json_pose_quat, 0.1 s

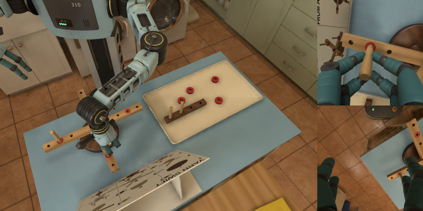R 411 -158 1106, 0 0 -100, 0 100 0, 112, tips 19 -66 131, 19 66 131, -19 66 131, -19 -66 131. L 598 208 942, 4 4 -100, -70 -71 -6, 7, tips 19 9 130, 19 -14 131, -19 -5 130, -19 5 130. Base. Camera 903 401 1689, -55 -3 -83, -6 100 1
{"right": {"position": [0.411, -0.158, 1.106], "rotation": [0.001, 0.000, -1.000, 0.000], "gripper": 0.112, "thumb": [0.019, -0.066, 0.131], "index": [0.019, 0.066, 0.131], "middle": [-0.019, 0.066, 0.131], "ring": [-0.019, -0.066, 0.131]}, "left": {"position": [0.598, 0.208, 0.942], "rotation": [0.026, -0.925, 0.378, -0.013], "gripper": 0.007, "thumb": [0.019, 0.009, 0.130], "index": [0.019, -0.014, 0.131], "middle": [-0.019, -0.005, 0.130], "ring": [-0.019, 0.005, 0.130]}, "base": [0.000, 0.000, 0.000]}

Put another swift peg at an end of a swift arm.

{"left": {"position": [0.597, 0.208, 0.939], "gripper": 0.000, "thumb": [0.019, -0.010, 0.120], "index": [0.019, 0.021, 0.109], "middle": [-0.019, 0.024, 0.109], "ring": [-0.019, -0.024, 0.109]}}
